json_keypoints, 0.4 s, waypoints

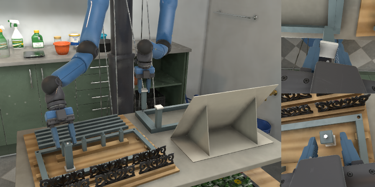R 565 -597 964, 62 -2 -79, -4 -100 0, 48. L 326 -111 997, 0 0 -100, -32 -95 0, 33. Base. Camera 1412 -827 1492, -78 50 -37, 53 85 2
{"right": {"points": [490.8, -594.2, 1058.3, 566.3, -562.8, 964.1, 563.9, -630.6, 964.0]}, "left": {"points": [325.7, -110.9, 1116.6, 316.9, -135.9, 996.5, 334.1, -85.5, 996.6]}, "base": [0.0, 0.0, 0.000]}

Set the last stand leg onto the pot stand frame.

{"right": {"points": [499.7, -591.2, 1042.3, 574.6, -560.7, 947.3, 571.6, -628.5, 947.4]}, "left": {"points": [318.4, -108.5, 1112.3, 315.4, -118.8, 992.4, 321.7, -99.8, 992.3]}, "base": [0.0, -0.1, 0.000]}
